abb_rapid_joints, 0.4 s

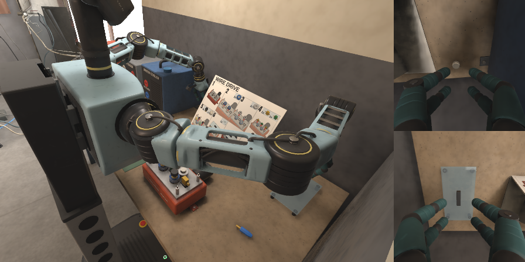R joints 102 65 -103 75 -85 90 100, 516 -453 977, 0 0 -100, 0 100 0, 40, tips 19 -28 131, 19 28 131, -19 28 131, -19 -28 131. L joints 103 27 -124 66 -74 57 117, 644 207 912, 26 -3 -97, 13 99 0, 29, tips 18 23 131, 19 -23 131, -19 -23 131, -19 23 131. Torso joints 686. Base. Camera -104 -562 1456, 55 59 -58, 76 -65 6
T_ROB_R: MoveAbsJ [102.3,65.2,-102.6,75.1,-84.8,89.8,99.5], vmax, fine, tool0;
T_ROB_R: g_MoveTo 40.2;
T_ROB_R: Set_thumb [18.7,-28.2,131.0];
T_ROB_R: Set_index [18.6,28.3,131.3];
T_ROB_R: Set_middle [-18.6,28.2,131.0];
T_ROB_R: Set_ring [-18.6,-28.3,131.5];
T_ROB_L: MoveAbsJ [103.3,27.2,-124.0,65.5,-73.7,57.0,116.5], vmax, fine, tool0;
T_ROB_L: g_MoveTo 29.4;
T_ROB_L: Set_thumb [18.3,22.9,130.6];
T_ROB_L: Set_index [18.6,-22.7,131.0];
T_ROB_L: Set_middle [-18.6,-22.6,130.9];
T_ROB_L: Set_ring [-18.6,22.9,131.1];
Set_torso [685.5];
Set_base [0.0,0.0,0.0];

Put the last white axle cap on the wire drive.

T_ROB_R: Set_thumb [18.7,-28.3,131.3];
T_ROB_R: Set_index [18.6,28.6,131.2];
T_ROB_R: Set_middle [-18.6,28.3,131.2];
T_ROB_R: Set_ring [-18.6,-28.4,131.4];
T_ROB_L: MoveAbsJ [102.3,26.6,-123.9,64.2,-73.8,56.4,116.0], vmax, fine, tool0;
T_ROB_L: g_MoveTo 29.6;
T_ROB_L: Set_thumb [18.3,23.1,130.7];
T_ROB_L: Set_index [18.6,-23.0,131.1];
T_ROB_L: Set_middle [-18.6,-23.5,131.0];
T_ROB_L: Set_ring [-18.6,23.2,131.2];
Set_base [-0.1,0.0,0.0];
